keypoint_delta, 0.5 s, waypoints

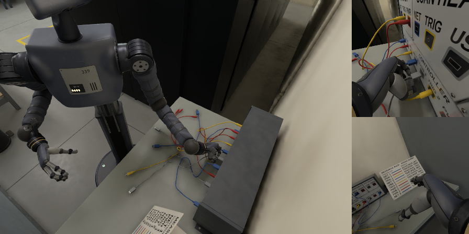R -412 737 354, 89 46 -3, 7 -20 -98, 96, tips 15 -12 123, 21 106 124, 4 106 125, -13 107 122, -28 104 102. L 253 927 482, 46 84 -29, -54 1 -84, 4, tips 18 -32 106, 19 -59 108, 6 -43 73, -10 -41 66, -22 -39 59. Base. Camera 979, 2 77 64, 100 -3 0

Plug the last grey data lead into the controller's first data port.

R500500500t500500500i500500500m500500500r500500500l500500500 L506500496502500504497500496t503476485i505521484m500500495r500500494l501500496 B500500500
